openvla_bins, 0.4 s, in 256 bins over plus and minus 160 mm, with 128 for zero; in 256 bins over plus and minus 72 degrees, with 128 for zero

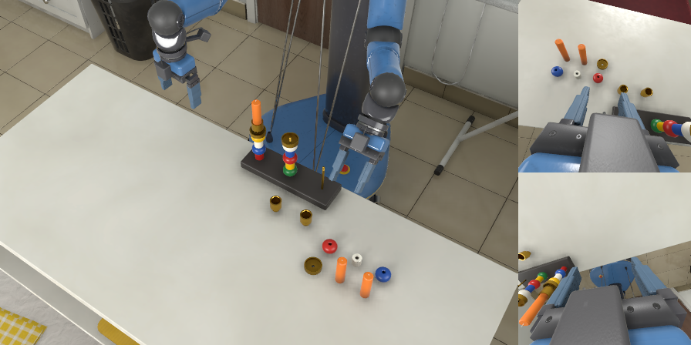R -193 -197 1463, 4 62 78, -74 -50 44, 94. L 199 20 1347, -37 91 20, -82 -42 38, 54. Camera 1217, -4 -62 -78

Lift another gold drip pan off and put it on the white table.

128 128 128 128 128 128 255 118 72 142 128 128 128 147
